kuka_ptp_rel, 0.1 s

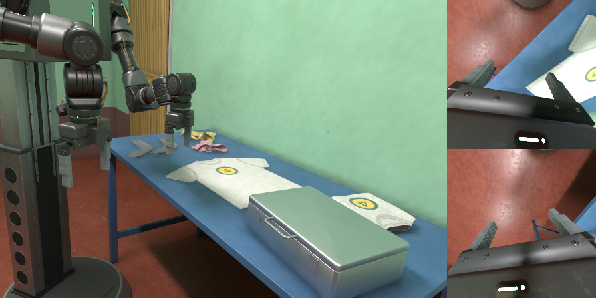R joints 75 50 -88 99 -81 -11 138, 487 -367 241, 0 0 -100, 0 100 0, 110. L joints 28 -11 -33 84 16 -114 19, 517 19 209, 0 0 -100, 0 100 0, 110. Torso joints 930. Base. Camera 1016 -942 541, -32 90 -29, 93 36 8

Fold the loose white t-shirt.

R: PTP_REL {A1 -0.04, A2 -0.13, A3 -0.04, A4 -0.56, A5 0.12, A6 0.11, A7 -0.44}
L: PTP_REL {A1 0.17, A2 -0.15, A3 0.13, A4 -0.54, A5 -0.01, A6 0.22, A7 -0.09}
SET_base({forward 4.9, left 0.0, turn_left 0.01})
